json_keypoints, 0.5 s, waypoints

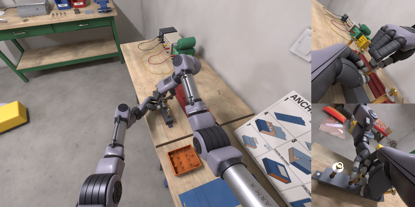R 665 -190 900, 0 0 -100, 12 99 0, 0, tips 15 34 108, 22 56 109, 5 43 71, -11 40 63, -27 38 56. L 663 -184 872, -24 -96 -16, -97 25 0, 5, tips 15 -37 124, 21 -56 125, 5 -56 125, -12 -43 56, -28 -41 51. Base. Head -16 52. Camera 233 -20 1457, 60 -17 -78, -27 -96 0
{"right": {"points": [664.7, -189.7, 1020.3, 663.6, -200.0, 900.3, 666.1, -179.9, 900.3], "thumb": [14.5, 34.4, 107.7], "index": [21.7, 56.3, 109.0], "middle": [5.0, 43.1, 71.1], "ring": [-11.4, 40.3, 62.7], "little": [-27.1, 37.5, 56.5]}, "left": {"points": [692.1, -69.3, 890.8, 651.0, -181.1, 871.7, 674.7, -187.2, 871.7], "thumb": [15.1, -36.5, 124.4], "index": [21.2, -56.2, 125.2], "middle": [5.0, -55.9, 124.8], "ring": [-11.8, -43.3, 56.0], "little": [-27.8, -40.5, 50.7]}, "base": [0.0, 0.0, 0.000], "head": [-0.273, 0.902]}

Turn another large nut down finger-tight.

{"right": {"points": [659.8, -192.7, 1019.6, 650.6, -197.8, 899.7, 668.2, -188.4, 899.6], "thumb": [16.4, 42.0, 105.0], "index": [20.9, 49.0, 105.0], "middle": [5.0, 43.2, 66.0], "ring": [-11.4, 40.3, 58.6], "little": [-27.1, 38.5, 53.2]}, "left": {"points": [690.7, -69.0, 889.7, 651.7, -181.3, 870.7, 671.1, -186.3, 870.7], "thumb": [17.7, -53.7, 118.3], "index": [20.2, -47.2, 121.2], "middle": [5.0, -44.8, 119.4], "ring": [-11.7, -42.9, 56.0], "little": [-27.6, -40.6, 50.6]}}
